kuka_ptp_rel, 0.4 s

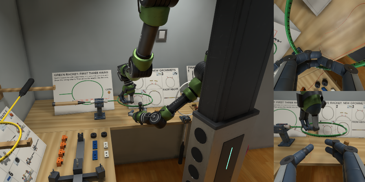R joints -71 11 38 -109 -49 -133, 417 100 910, 92 -30 -24, -28 -95 10, 29, tips 0 -24 145, 12 22 146, -12 22 146. L joints -13 22 54 15 -96 38, 558 111 899, 23 13 -97, -87 -42 -26, 0, tips 0 4 128, 12 -4 130, -12 -4 131. Torso joints 845. Base. Camera -555 660 1561, 79 -45 -42, -49 -87 3

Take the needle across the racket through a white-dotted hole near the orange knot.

R: GRIP(28.7)
L: PTP_REL {A1 0.33, A2 -0.43, A3 0.68, A4 -0.11, A5 -0.32, A6 -0.25}
